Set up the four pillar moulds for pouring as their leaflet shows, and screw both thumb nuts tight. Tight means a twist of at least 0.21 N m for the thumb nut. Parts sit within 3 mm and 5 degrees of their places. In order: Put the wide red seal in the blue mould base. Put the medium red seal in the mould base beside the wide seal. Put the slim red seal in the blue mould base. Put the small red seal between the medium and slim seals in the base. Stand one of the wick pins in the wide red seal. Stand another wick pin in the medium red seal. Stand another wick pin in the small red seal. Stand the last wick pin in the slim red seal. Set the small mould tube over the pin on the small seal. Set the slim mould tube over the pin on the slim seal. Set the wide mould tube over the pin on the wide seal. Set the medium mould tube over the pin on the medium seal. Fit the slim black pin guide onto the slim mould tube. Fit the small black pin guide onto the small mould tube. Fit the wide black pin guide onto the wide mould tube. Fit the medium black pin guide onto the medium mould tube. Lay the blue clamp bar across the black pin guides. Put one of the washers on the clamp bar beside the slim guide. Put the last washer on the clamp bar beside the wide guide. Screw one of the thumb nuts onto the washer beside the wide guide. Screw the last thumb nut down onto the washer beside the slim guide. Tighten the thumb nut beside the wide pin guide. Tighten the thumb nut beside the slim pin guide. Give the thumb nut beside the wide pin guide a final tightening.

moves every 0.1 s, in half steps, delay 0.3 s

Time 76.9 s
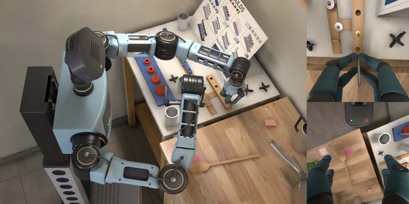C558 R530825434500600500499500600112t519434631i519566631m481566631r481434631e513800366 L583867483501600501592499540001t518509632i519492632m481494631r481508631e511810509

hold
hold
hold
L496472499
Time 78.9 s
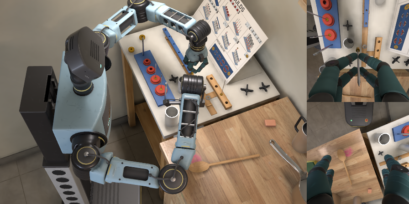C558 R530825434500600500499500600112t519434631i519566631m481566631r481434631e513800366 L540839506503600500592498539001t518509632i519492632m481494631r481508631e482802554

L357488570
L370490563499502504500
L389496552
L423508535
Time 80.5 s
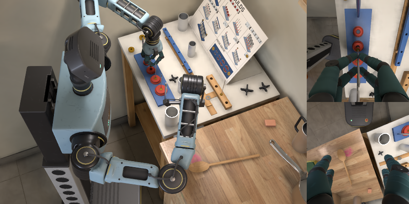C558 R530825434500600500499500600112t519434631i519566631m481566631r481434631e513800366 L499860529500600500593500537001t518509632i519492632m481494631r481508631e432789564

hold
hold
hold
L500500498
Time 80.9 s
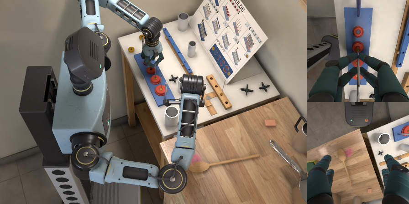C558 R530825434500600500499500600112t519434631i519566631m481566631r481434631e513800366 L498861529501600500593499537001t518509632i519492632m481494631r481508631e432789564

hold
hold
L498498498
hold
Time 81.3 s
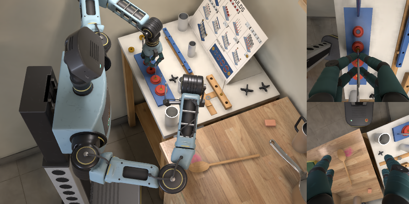C558 R530825434500600500499500600112t519434631i519566631m481566631r481434631e513800366 L499862529501600500593499537001t518509632i519492632m481494631r481508631e432789564

hold
L496506497
L496514497
L496520497
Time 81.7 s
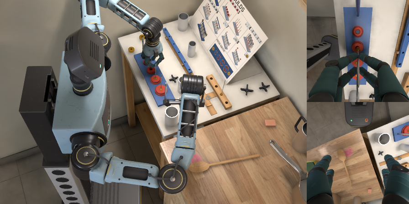C558 R530825434500600500499500600112t519434631i519566631m481566631r481434631e513800366 L499862529501600500593499537001t518509632i519492632m481494631r481508631e433789564

L496520497
L496524497
L496526497
L498522498
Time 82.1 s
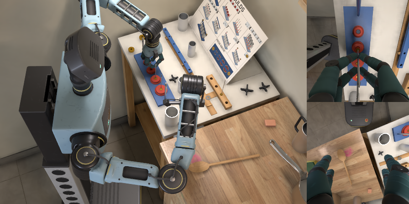C558 R530825434500600500499500600112t519434631i519566631m481566631r481434631e513800366 L499863529501600500593499537001t518509632i519492632m481494631r481508631e433789564

L498512498
hold
hold
hold
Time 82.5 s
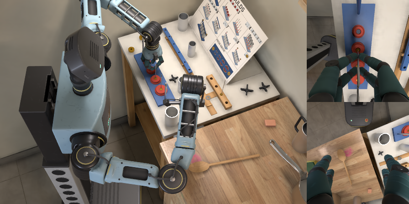C558 R530825434500600500499500600112t519434631i519566631m481566631r481434631e513800366 L498867529501600500593500537001t518509632i519492632m481494631r481508631e434790564

Li500501500r500499500
Lt500499500i500499500m500501500r500501500
Lt500502500i500498500m500498500r500502500
Lt500505500i500496500m500495500r500504500
Lt500507500i500493500m500492500r500505500
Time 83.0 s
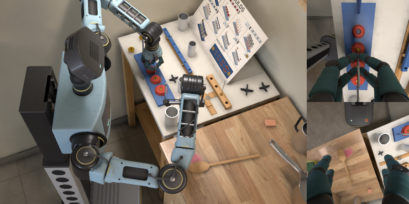C558 R530825434500600500499500600112t519434631i519566631m481566631r481434631e513800366 L498868529501600500593499537001t518509632i519492632m481494631r481508631e434790564

Li500495499
Lt500502499
hold
L498484498r500501500
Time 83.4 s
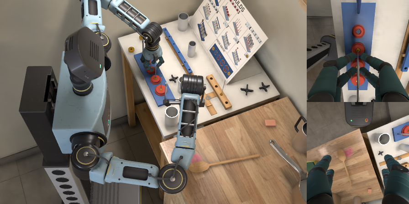C558 R530825434500600500499500600112t519434631i519566631m481566631r481434631e513800366 L498868529501600500593499537010t518514632i519487632m481489631r481512631e434790564

L498460498
L498422498
L498382498
L501352496
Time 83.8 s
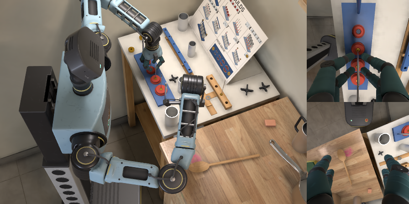C558 R530825434500600500499500600112t519434631i519566631m481566631r481434631e513800366 L499867529501600500593499537013t518515631i519485631m481486631r481514631e434790564

L506330493e508510502
L533346480
L580386462500500502500
L624440442
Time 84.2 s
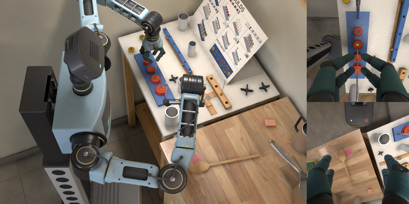C558 R530825434500600500499500600112t519434631i519566631m481566631r481434631e513800366 L499849529501600500593499537013t518515631i519485631m481486631r481515631e431788563

L656486427500498502500
L669514417
L669526413e692552432
L669532413500498498500
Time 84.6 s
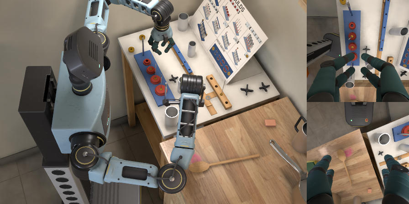C558 R530825434500600500499500600112t519434631i519566631m481566631r481434631e513800366 L511833524501600500593499537013t518515631i519485631m481486631r481515631e445793565

L671534415
L673536416503498496500
L675534416503498496500
L668534419
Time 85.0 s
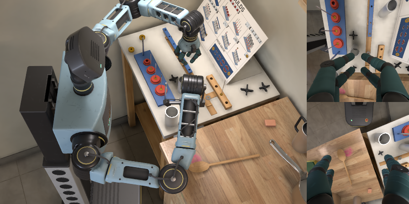C558 R530825434500600500499500600112t519434631i519566631m481566631r481434631e513800366 L538836512499600499592502538013t518515631i519485631m481486631r481515631e476802557

L653536426501498494500
L619540441
L573548462
L535544481
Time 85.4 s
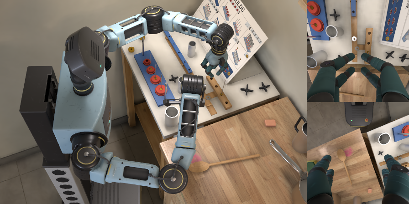C558 R530825434500600500499500600112t519434631i519566631m481566631r481434631e513800366 L565842500498600499592502539013t518515631i519485631m481486631r481515631e499804538

L512532492
hold
hold
hold
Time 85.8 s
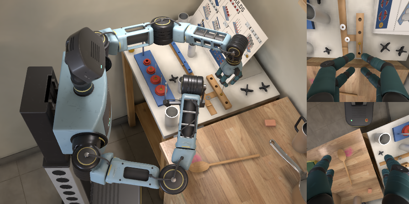C558 R530825434500600500499500600112t519434631i519566631m481566631r481434631e513799366 L577848494499600500592501540013t518515631i519485631m481486631r481515631e507804523

hold
hold
L498514500
L500528502
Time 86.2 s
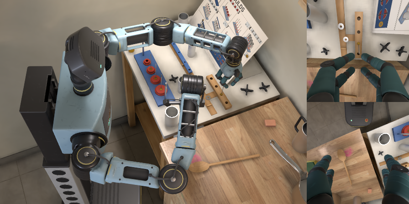C558 R530825434500600500499500600112t519434631i519566631m481566631r481434631e513800366 L578850494500600500592500540013t518515631i519485631m481486631r481515631e507805523

L502542502
L502544502
L500544502
L498540502
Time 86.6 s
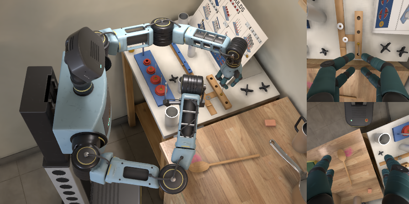C558 R530825434500600500499500600112t519434631i519566631m481566631r481434631e513800366 L578852494500600500592500540013t518515631i519485631m481486631r481515631e507805523

L496540501
L496538499502498500500
L496538499
L496538497
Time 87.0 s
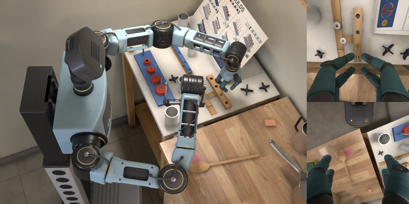C558 R530825434500600500499500600112t519434631i519566631m481566631r481434631e513800366 L579859494500600500592500540013t518515631i519485631m481486631r481515631e507808522

L496538497500500500500
L496534497
L498524500
hold
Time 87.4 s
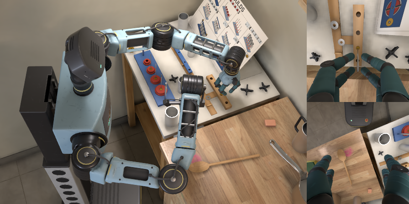C558 R530825434500600500499500600112t519434631i519566631m481566631r481434631e513800366 L578866494500600501591500540013t518515631i519485631m481486631r481515631e507810522

hold
hold
hold
Lt500496500i500504500m500505500r500495500
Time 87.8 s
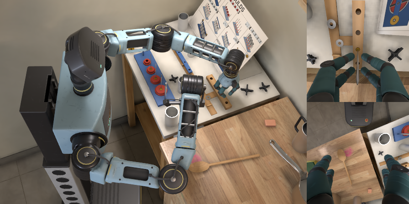C558 R530825434500600500499500600112t519434631i519566631m481566631r481434631e513800366 L579870494500600500592500540013t518515631i519485631m481486631r481515631e507812521

hold
Lt500496500m500505500
Lt500496500i500504500m500505500r500495500
Lt500496500i500504500m500505500r500495500
Lt500496500i500504500m500505500r500495500
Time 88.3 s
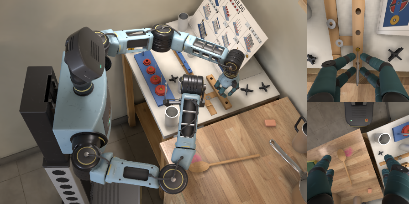C558 R530825434500600500499500600112t519434631i519566631m481566631r481434631e513800366 L579870494500600500592500540007t518511631i519488631m481489631r481511631e507812521

L496496499t500496500i500504500r500496500
L496486499t501500500i500501499m500502499r500499499
L496474499
L496466499
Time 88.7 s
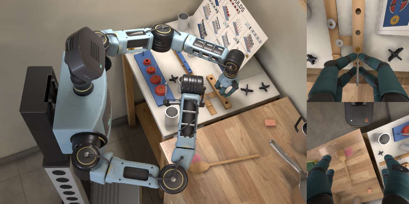C558 R530825434500600500499500600112t519434631i519566631m481566631r481434631e513800366 L579870494500600500592500540001t518508631i519491631m481493632r481507631e507812521

L496464499t500498499i500502499m500503499r500497499
L496472499i500502500
hold
hold
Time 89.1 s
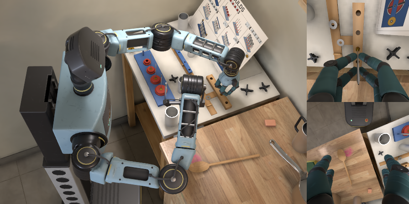C558 R530825434500600500499500600112t519434631i519566631m481566631r481434631e513800366 L578866494500600500592500540002t519509631i519491631m481494631r481508631e507811521

hold
Lt500499500
hold
Li501502499
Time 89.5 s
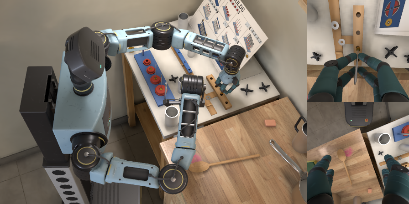C558 R530825434500600500499500600112t519434631i519566631m481566631r481434631e513800366 L578864494500600500592500540001t519508631i519491631m481494631r481507631e507810522

Li501502499
Li501502499
L496498499i501502499
Li501502499
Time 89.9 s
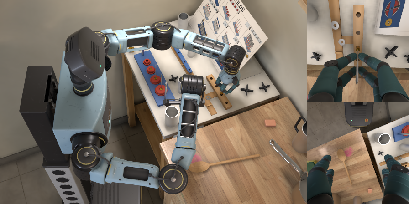C558 R530825434500600500499500600112t519434631i519566631m481566631r481434631e513800366 L578864494500600500592500540001t519508631i519491631m481494631r481507631e507810522

Li501502499
Li501502499
hold
hold
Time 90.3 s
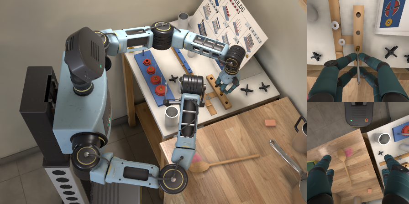C558 R530825434500600500499500600112t519434631i519566631m481566631r481434631e513800366 L578864494500600500592500540001t519508631i519491631m481494631r481507631e507810522

L496474499
L491452502
L461442518
L425446537
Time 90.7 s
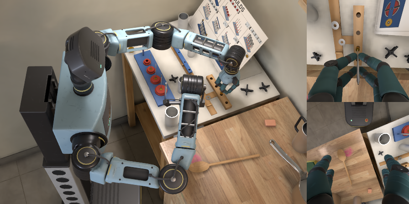C558 R530825434500600500499500600112t519434631i519566631m481566631r481434631e513800366 L578864494500600500592500540001t519508631i519491631m481494631r481507631e507810522

L394456557500502500500
L375462568
L368464572
L364466572
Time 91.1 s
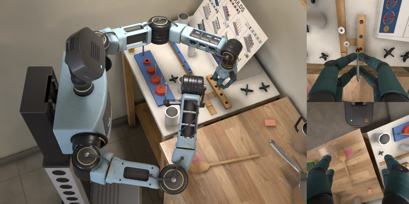C558 R530825434500600500499500600112t519434631i519566631m481566631r481434631e513800366 L572856497501600500592499540001t519508631i519491631m481494631r481507631e504808528

L363466569
L363466569501502504500
L363464569
L365464570
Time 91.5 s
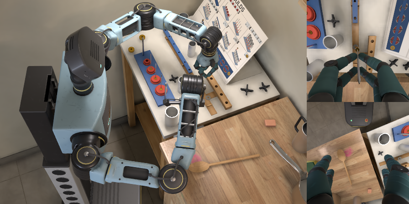C558 R530825434500600500499500600112t519434631i519566631m481566631r481434631e513800366 L553850509502600500592498539001t519508631i519491631m481494631r481507631e490808546

L365464568499502504500
L365464568
L363464567
L363464567
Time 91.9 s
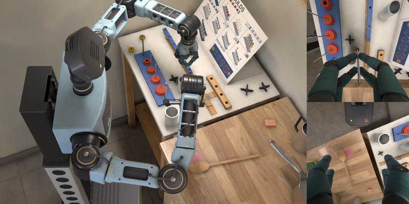C558 R530825434500600500499500600112t519434631i519566631m481566631r481434631e513800366 L532845520502600501592498539001t519508631i519491631m481494631r481507631e471803559

L366466566
L372468563500502502500e339448478
L393478553
L416492542
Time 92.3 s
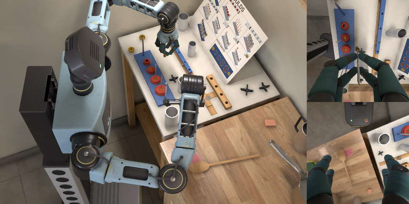C558 R530825434500600500499500600112t519434631i519566631m481566631r481434631e513800366 L512840530502600500593498538001t519508631i519491631m481494631r481507631e447794565

L446510525
L471526512
L489548506
L496570501
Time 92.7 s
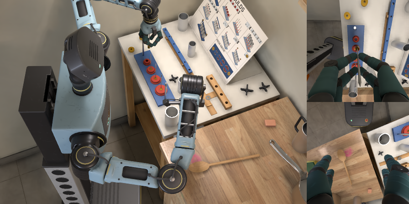C558 R530825434500600500499500600112t519434631i519566631m481566631r481434631e513800366 L496837539502600500593498537001t519508631i519491631m481494631r481507631e424787562

L498590500
L496602497
L496594497
L496576497
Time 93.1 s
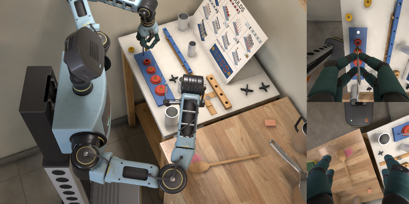C558 R530825434500600500499500600112t519434631i519566631m481566631r481434631e513800366 L494845540500600500593500537001t519508631i519491631m481494631r481507631e420785560

L496548499
hold
hold
hold
